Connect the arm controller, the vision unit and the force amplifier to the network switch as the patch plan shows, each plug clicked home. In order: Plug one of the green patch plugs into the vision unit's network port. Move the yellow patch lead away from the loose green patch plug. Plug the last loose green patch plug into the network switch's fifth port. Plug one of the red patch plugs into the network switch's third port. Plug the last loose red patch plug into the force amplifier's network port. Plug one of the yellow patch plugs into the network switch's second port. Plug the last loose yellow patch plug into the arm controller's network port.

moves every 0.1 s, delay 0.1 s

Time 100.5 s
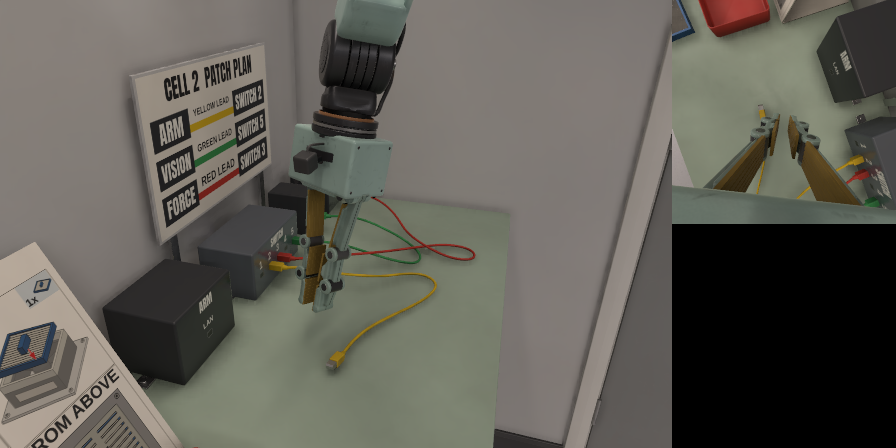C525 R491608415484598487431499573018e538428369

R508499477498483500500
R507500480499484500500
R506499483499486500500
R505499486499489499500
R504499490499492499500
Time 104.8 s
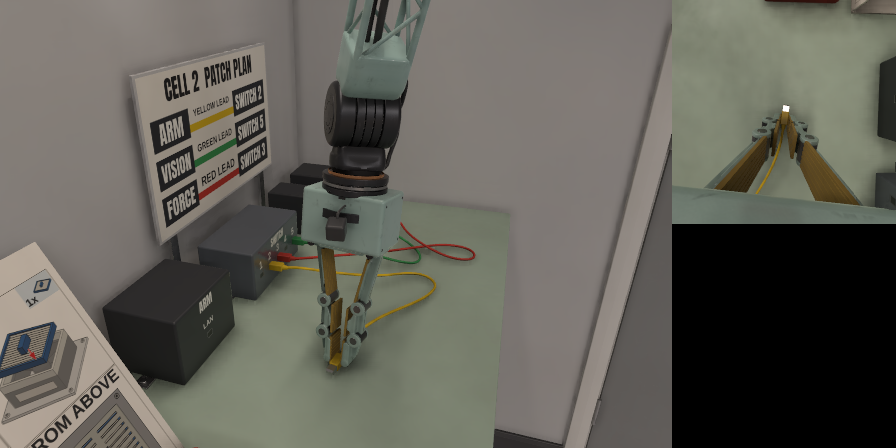C525 R500626406492599486411499545014e532436375

R500488499
R500479499
R500476500
R500482501
R500489501
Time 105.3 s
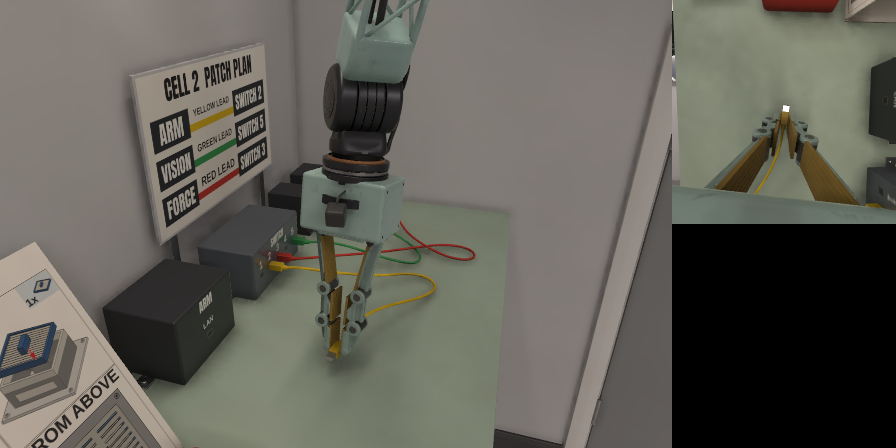C525 R499619405492599487411499545014e534431371

R500495500
hold
hold
hold
R497500500500503499493
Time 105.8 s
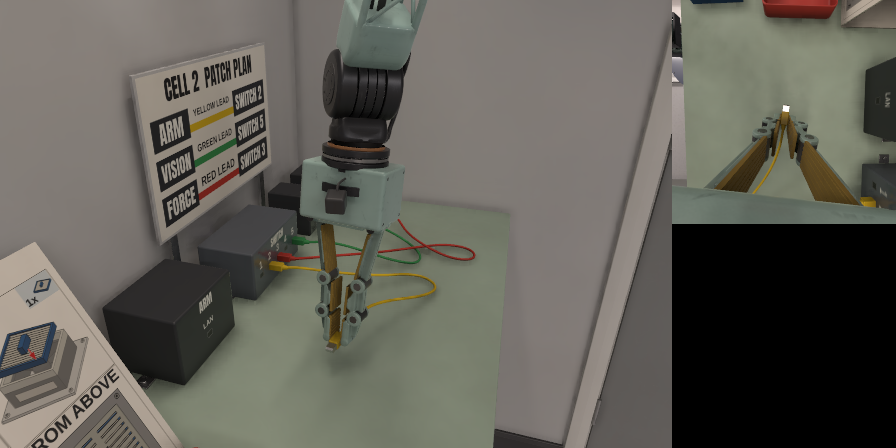C525 R500616406492599486411499545014e535430369

R495499500500507499493
R492498500500511500493
R490497500500514501500
R487497499500517501500
R486497499500518500500
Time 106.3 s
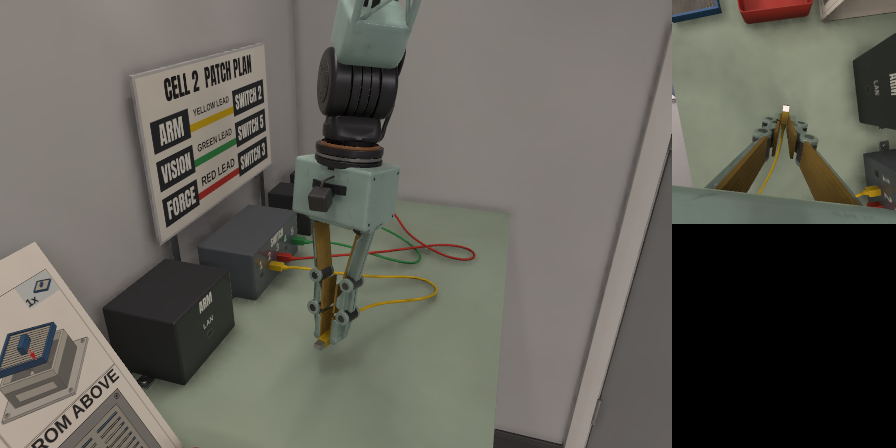C525 R496615406490599488420500560013e534429368

R486497499500518500500
R486497499500518501500
R486497499500519501500
R486497499500519501500
R485497498500519501500
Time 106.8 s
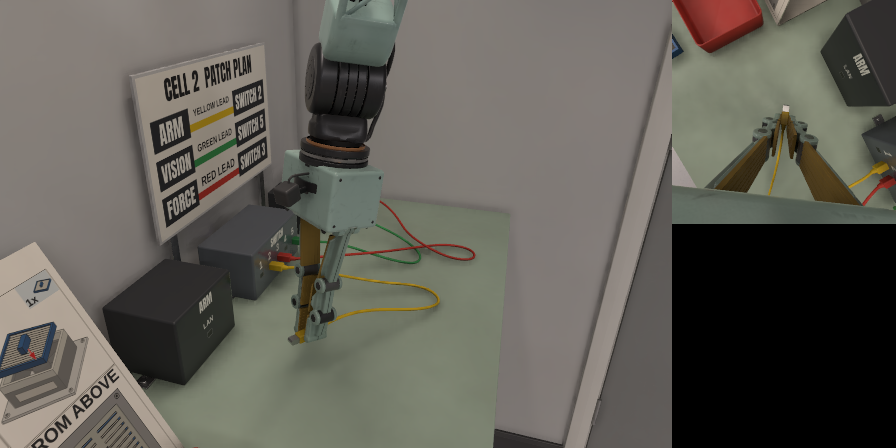C525 R488614405487599492445500584013e532428365

R485497498500519501500
R486497498500519500500
R486497498500519500500
R486497498500519500500
R486497498501518501500
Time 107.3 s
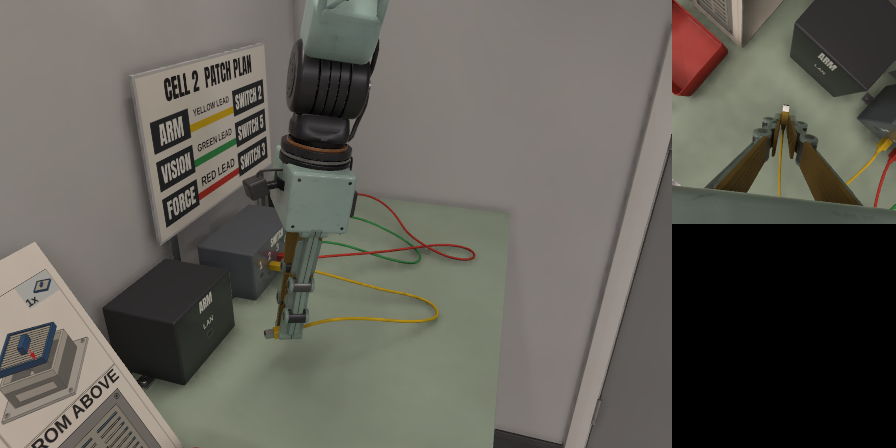C525 R481612404485599497478500597013e529426361

R487497498501518501500
R487497499500519500500
R486497499500519500500
R485498500500518500500
R485500501500517500500
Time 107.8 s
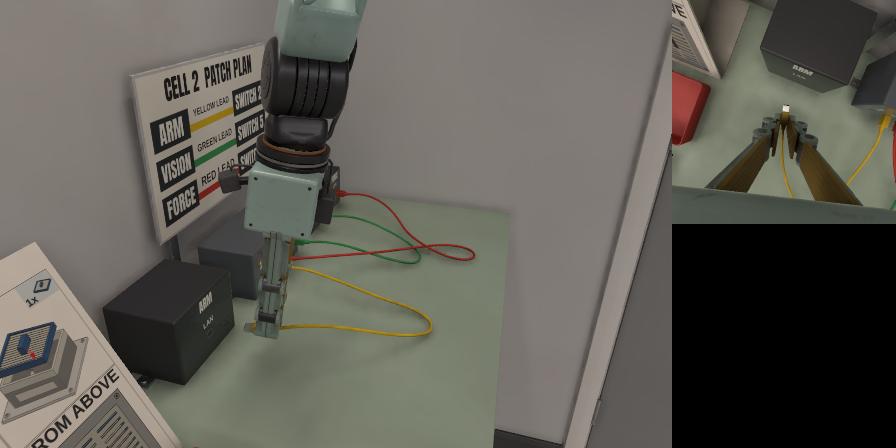C525 R474611403485599502512500599013e525425357

R485503501500515500500
R484512502500511500500
R485517503501506501500
R488516503
R493509502
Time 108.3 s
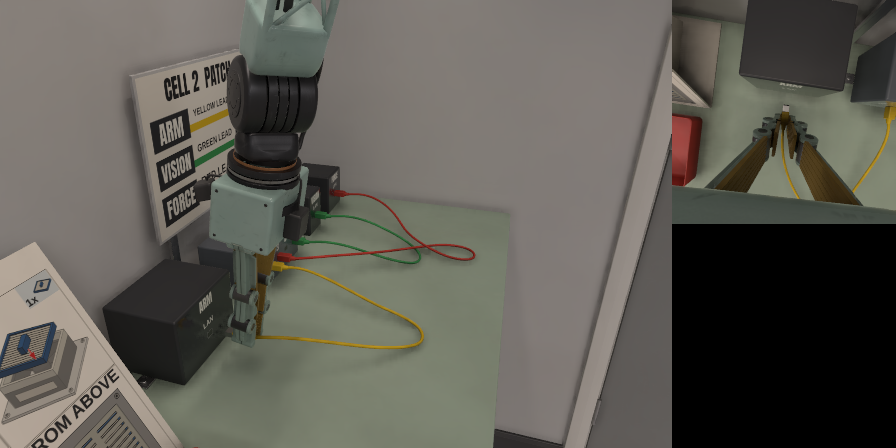C525 R466616404486599505532500595013e518429356

R497504501
hold
R500499500500501500500
hold
hold
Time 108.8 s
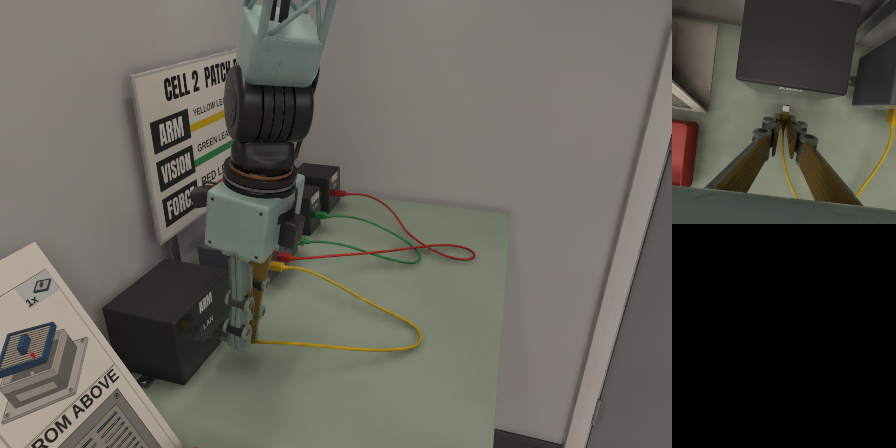C525 R464618404485599506533499595013e516431357

hold
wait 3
R495500502
R490500504
R488500504
R489500503
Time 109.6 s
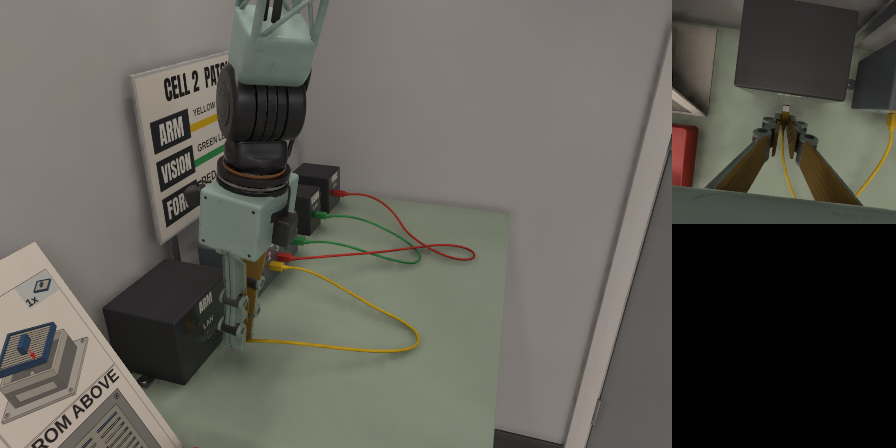C525 R462618405486599506532499595013e515432357

R490500503
R491500503
R491500503
R490499503
R490499503
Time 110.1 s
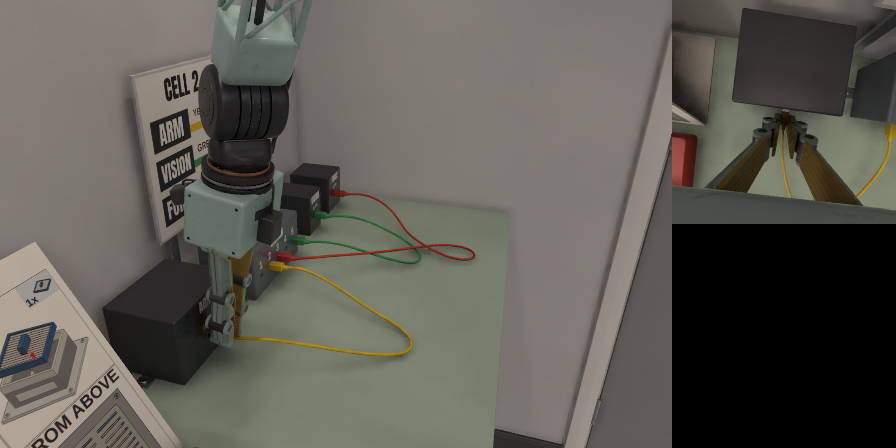C525 R458618407486599505533499595013e513434358

R489500504
R491499503
R492500503
hold
hold
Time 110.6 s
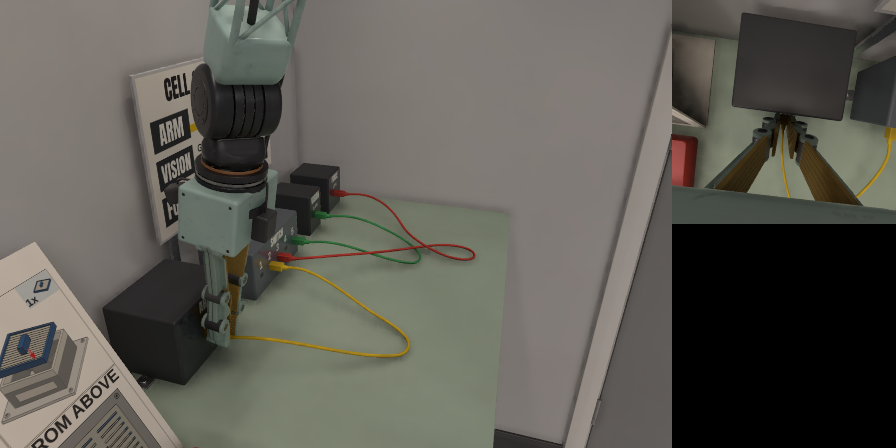C525 R456618407487599505533500595013e512435358

R497500502
R501500500
hold
hold
R500499499500500499540
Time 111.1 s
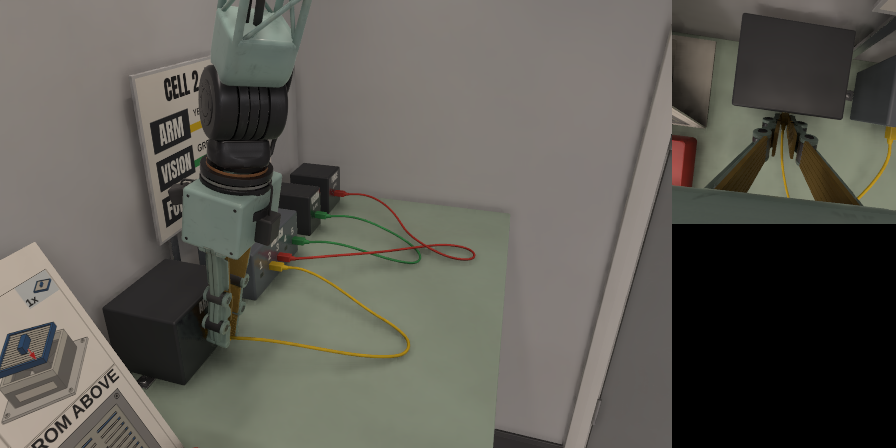C525 R456618407486599506533499594013e512434358

R500500499500499502540
R500500499500499502540
R500500500500500501540
R500500500500500500535
hold
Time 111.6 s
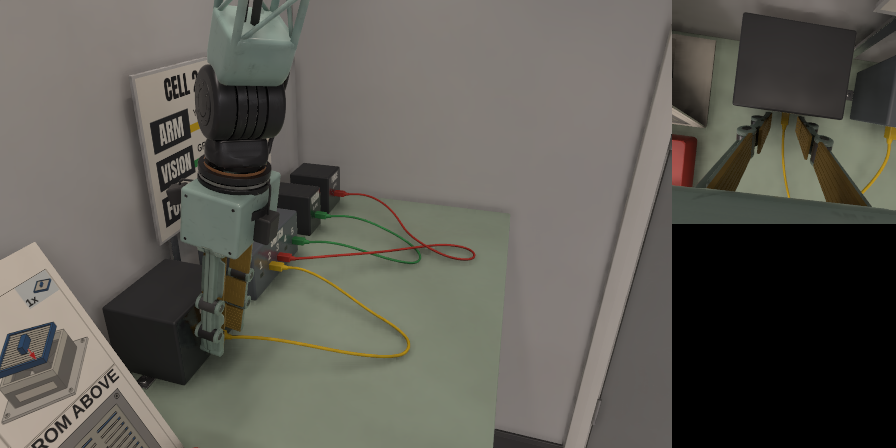C525 R457618407486599506533499595053e512434357

hold
hold
R500498500
R501492500
R504484500
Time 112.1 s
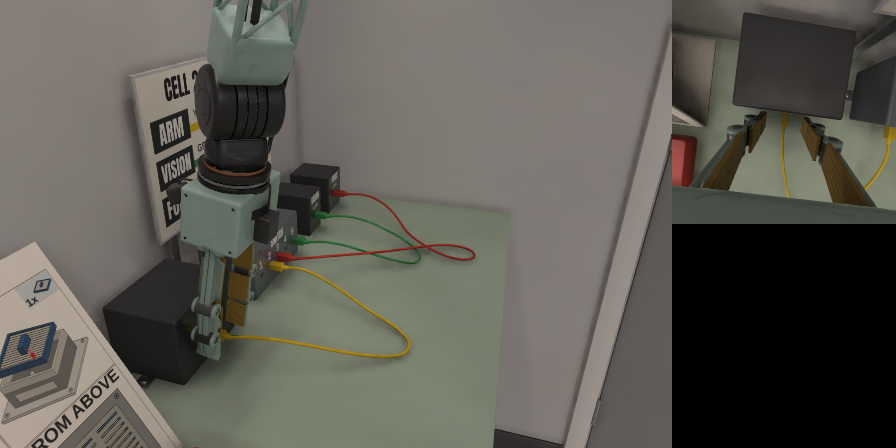C525 R457617407486599506532499595070e512434357

R510475505500500502500
R515469512501500504500
R521467522501500506500
R524468529502500508500
R527470533502500509500
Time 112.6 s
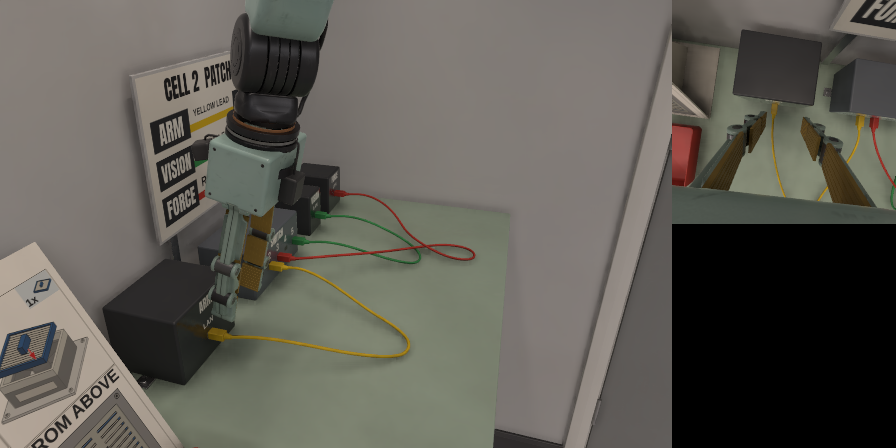C525 R464603413479598508532499595070e523425355

R528469532503500509500
R528469533503500509500
R528470533503500509500
R527470533503500509500
R526471532503500508500
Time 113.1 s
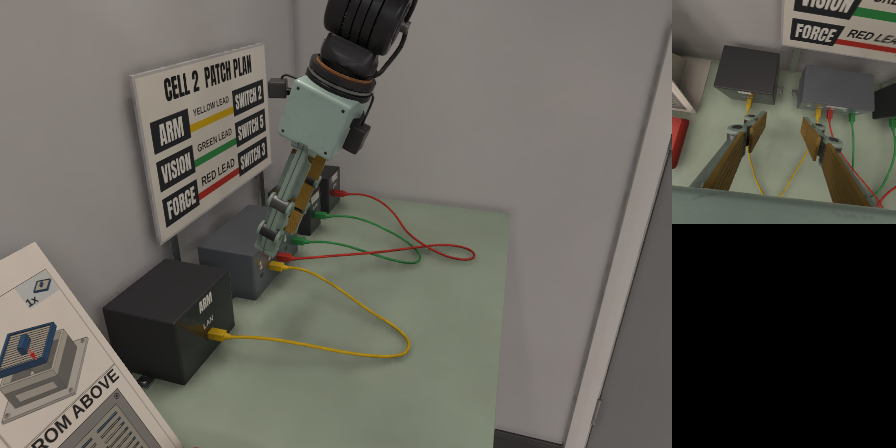C525 R479587431463592513532500595070e544416357

R524473529503500508500
R521477527503500507500
R517480522502500506500
R512484517501501505500
R509490511501501503500
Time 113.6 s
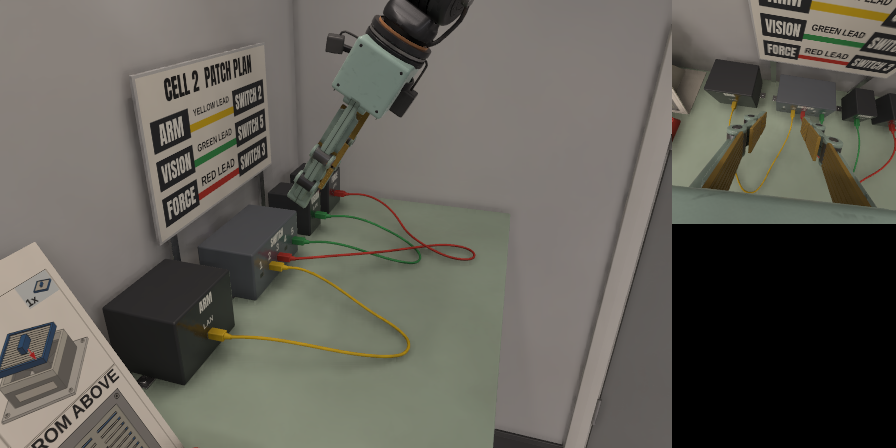C525 R490574444452586516532500595070e558413358

R506494507501500502500
R502497503501500501500
hold
hold
hold
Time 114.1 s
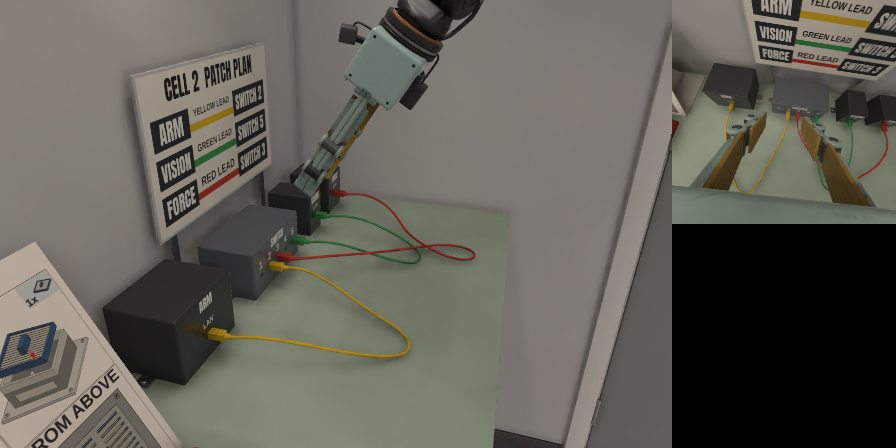C525 R492571447450585517532500595070e562412359

hold
hold
hold
hold
hold
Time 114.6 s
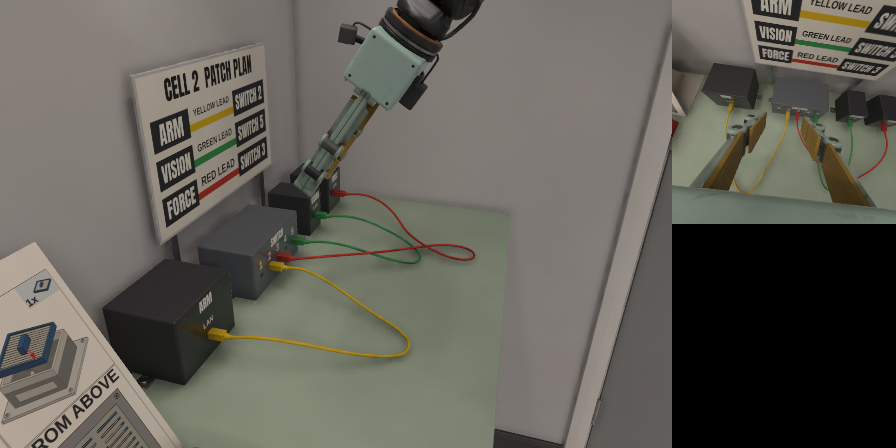C525 R492572447450585517533500595070e562412359

hold
hold
hold
hold
hold
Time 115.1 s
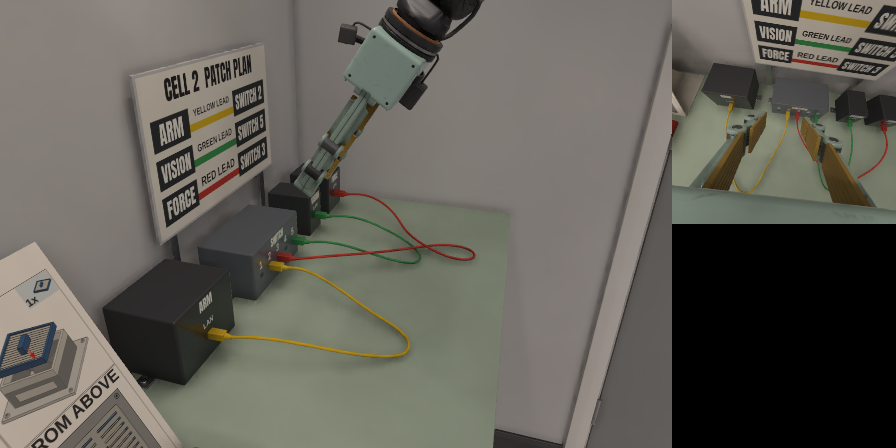C525 R492572447450585517533500595070e562412359

done
